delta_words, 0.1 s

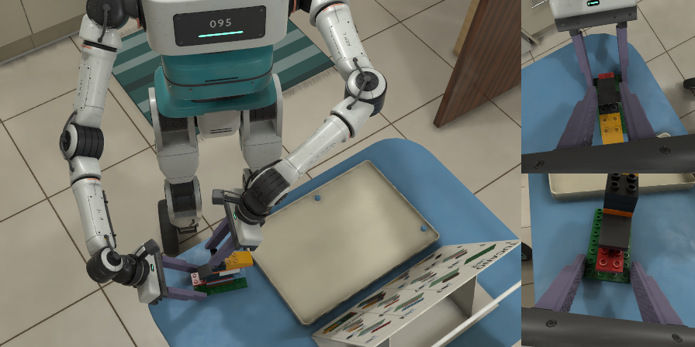R -113 1445 683, 71 68 18, 24 0 -97, 62. L -71 1321 698, -46 88 -11, -24 0 97, 31. Base. Camera 1462, 2 82 57, 100 -3 0

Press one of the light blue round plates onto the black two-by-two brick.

R left 1 down 3 tipaway 0 close 10 L left 4 down 5 near 3 tipaway 0 close 31
